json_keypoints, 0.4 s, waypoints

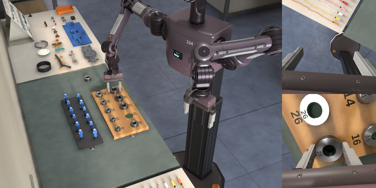R 227 -445 17, 4 4 -100, 82 -57 1, 57. L 428 321 400, 0 0 -100, 0 -100 0, 110. Base. Camera 1320 921 1350, -55 -56 -62, -71 70 -1
{"right": {"points": [222.8, -449.6, 137.3, 195.7, -422.6, 17.3, 258.6, -466.5, 17.7]}, "left": {"points": [428.7, 321.0, 520.4, 428.5, 256.2, 400.3, 428.4, 386.2, 400.5]}, "base": [0.0, 0.0, 0.000]}

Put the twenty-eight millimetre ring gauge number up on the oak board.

{"right": {"points": [228.5, -442.7, 137.5, 201.2, -424.0, 17.4, 256.0, -462.2, 17.6]}, "left": {"points": [428.3, 320.3, 520.8, 428.0, 255.6, 400.6, 428.0, 385.6, 400.9]}, "base": [0.3, 0.5, 0.000]}
